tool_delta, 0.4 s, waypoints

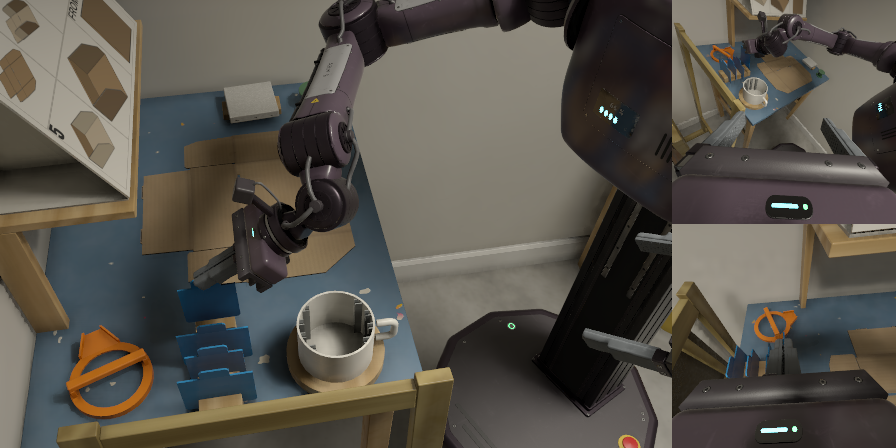R -175 738 542, -81 57 -14, -18 0 98, 1. L 289 540 382, -59 53 61, 57 -27 78, 110. Camera 903, 0 76 66, 100 -1 0

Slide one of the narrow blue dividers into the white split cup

R527491445500500500499 L500500500500500500500
